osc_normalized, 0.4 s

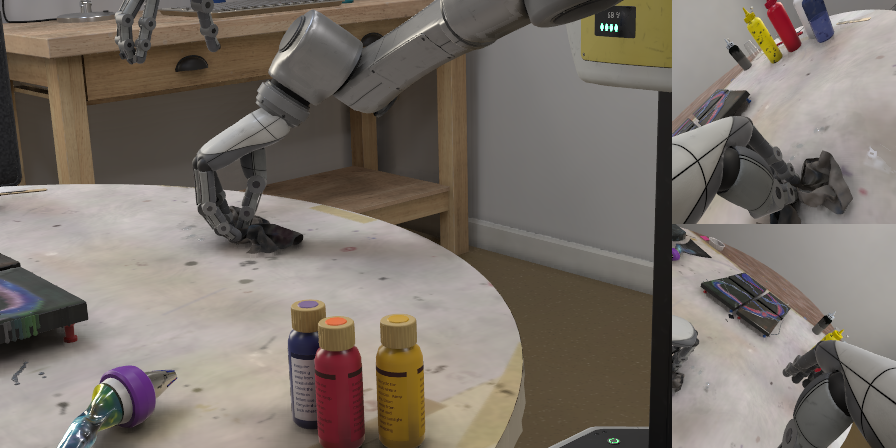R 548 -439 213, 0 0 -100, 100 0 0, 104, tips 9 -10 133, 25 112 135, 7 113 135, -11 113 131. L 609 -233 17, 0 0 -100, -87 50 0, 0, tips 17 -43 134, 26 -55 136, 5 -53 136, -11 -52 131. Camera 1280 832 357, -59 -76 -26, -78 62 -5

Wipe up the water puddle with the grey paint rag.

[0.000, 0.000, 0.000, 0.000, 0.000, 0.000, -1.00, 0.000, 0.000, 0.000, 0.000, 0.000, 0.000, 0.000, 0.000, 0.000, 0.000, 0.000, 0.000, 0.000, 0.000, 0.000, 0.000, 0.000, 0.000, 1.00, 0.000, 0.000, 0.000, 0.000, 0.000, 0.000, 0.000, 0.000, 0.000, 0.000, 0.000, 0.000]
